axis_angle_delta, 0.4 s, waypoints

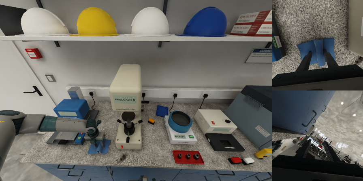R 257 88 800, 0 96 -27, -87 -13 -48, 60. L 486 306 880, 0 0 -100, 1 -100 0, 53. Camera 141 3 1658, 83 2 -56, 3 -100 0

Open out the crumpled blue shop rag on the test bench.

right position: 0.0 0.0 0.0
left position: -0.1 0.0 -0.3; rotation: -0.23 0.90 -0.37 0.1; gripper: 4.8
